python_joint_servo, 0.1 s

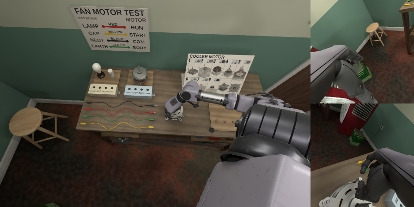R joints -27 44 106 73 -54 -64, 282 -377 118, 0 -1 -100, 49 87 -1, 8, tips 16 30 109, 22 62 110, 5 43 74, -11 40 66, -27 38 60. L joints -52 49 123 -4 -37 58, 265 414 197, 0 0 -100, -99 -14 0, 96, tips 15 12 123, 26 -105 124, 5 -106 125, -16 -106 122, -40 -102 103. Torso joints 662. Base. Head -57 65. Camera 193 -51 953, 23 -35 -91, -84 -54 0
right.servo_j([-0.478, 0.763, 1.858, 1.272, -0.943, -1.119])
right.gripper.move(0.008)
right.move_thumb(0.016, 0.030, 0.109)
right.move_index(0.022, 0.062, 0.110)
right.move_middle(0.005, 0.043, 0.074)
right.move_ring(-0.011, 0.040, 0.066)
right.move_little(-0.027, 0.038, 0.060)
left.servo_j([-0.912, 0.856, 2.143, -0.066, -0.651, 1.020])
left.gripper.move(0.096)
left.move_thumb(0.015, 0.012, 0.123)
left.move_index(0.026, -0.105, 0.124)
left.move_middle(0.005, -0.106, 0.125)
left.move_ring(-0.016, -0.106, 0.122)
left.move_little(-0.040, -0.102, 0.103)
torso.move(0.662)
base.move(0.000, 0.000, 0.000)
head.move(-0.995, 1.134)

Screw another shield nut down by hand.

right.servo_j([-0.266, 0.664, 1.726, 1.292, -1.347, -1.509])
right.move_thumb(0.016, 0.030, 0.108)
right.move_index(0.023, 0.062, 0.110)
right.move_middle(0.005, 0.043, 0.073)
right.move_little(-0.027, 0.038, 0.059)
left.servo_j([-0.913, 0.860, 2.142, -0.067, -0.649, 1.026])
